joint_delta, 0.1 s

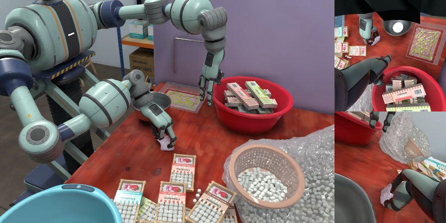R joints 58 32 -66 114 29 -102 80, 536 -119 16, -1 0 -100, 96 -28 -1, 19, tips 15 26 125, 20 34 74, 4 87 125, -10 32 70. L joints 102 -2 -96 40 91 -91 -87, 691 62 185, 49 56 -67, 38 56 74, 0, tips 55 -103 75, 27 -144 97, 5 -41 64, -18 -145 97. Torso joints 228. Camera 816 -736 575, -32 77 -55, 92 39 0

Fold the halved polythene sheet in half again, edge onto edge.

R505500506503508493497498t500504500i500500500m500503500r500500500 L500501500501500500501500i500500500m500500500r500501500
